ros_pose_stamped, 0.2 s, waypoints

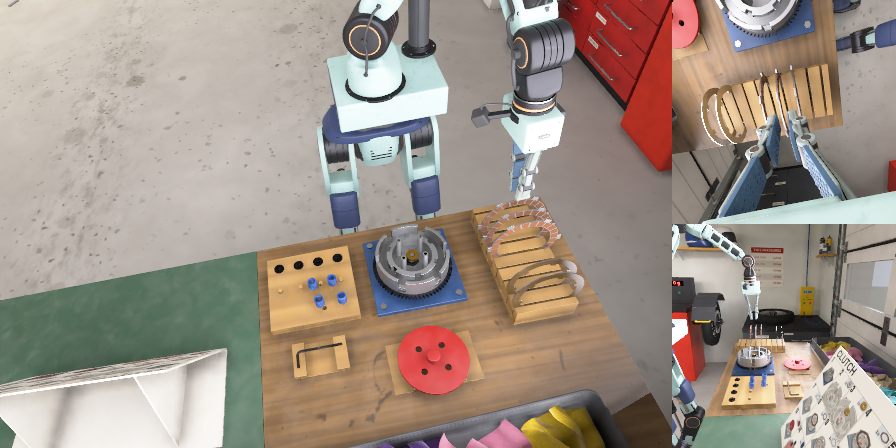R 449 201 211, 7 3 -100, -100 -5 -7, 13. Base. Camera 1024 -135 903, -63 -2 -77, 13 98 -13
pose: {position: {x: 0.4489, y: 0.2014, z: 0.2106}, orientation: {x: -0.724, y: 0.689, z: -0.013, w: 0.035}}
gripper: {position: 0.0135}
base: {forward: 0.0000, left: 0.0000, turn_left: 0.000}

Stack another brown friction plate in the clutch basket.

pose: {position: {x: 0.4296, y: 0.2151, z: 0.1795}, orientation: {x: -0.711, y: 0.703, z: -0.002, w: 0.003}}
base: {forward: 0.0000, left: -0.0002, turn_left: 0.000}
